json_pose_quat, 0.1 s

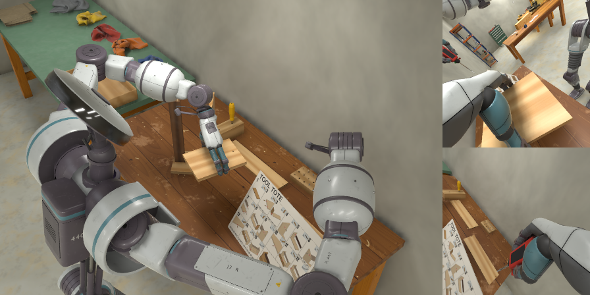R 658 -359 503, -1 0 -100, 94 35 -1, 34, tips 8 29 151, 32 80 153, 7 88 154. L 527 118 327, 6 -1 -100, 25 97 1, 119, tips 21 22 146, 30 -144 144, 6 -143 147. Base. Camera -249 -894 1500, 47 58 -66, 77 -64 -1
{"right": {"position": [0.658, -0.359, 0.503], "rotation": [0.001, -0.572, -0.820, 0.003], "gripper": 0.034, "thumb": [0.008, 0.029, 0.151], "index": [0.032, 0.080, 0.153], "middle": [0.007, 0.088, 0.154]}, "left": {"position": [0.527, 0.118, 0.327], "rotation": [0.031, 0.126, 0.992, 0.001], "gripper": 0.119, "thumb": [0.021, 0.022, 0.146], "index": [0.030, -0.144, 0.144], "middle": [0.006, -0.143, 0.147]}, "base": [0.000, 0.000, 0.000]}

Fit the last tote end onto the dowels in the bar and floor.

{"right": {"position": [0.658, -0.359, 0.504], "rotation": [0.000, -0.572, -0.820, 0.003], "gripper": 0.019, "thumb": [0.021, 0.076, 0.134], "index": [0.030, 0.054, 0.142], "middle": [0.007, 0.067, 0.146]}, "left": {"position": [0.530, 0.101, 0.360], "rotation": [0.036, 0.043, 0.998, 0.000], "thumb": [0.021, 0.008, 0.150], "index": [0.029, -0.139, 0.146], "middle": [0.006, -0.134, 0.149]}}
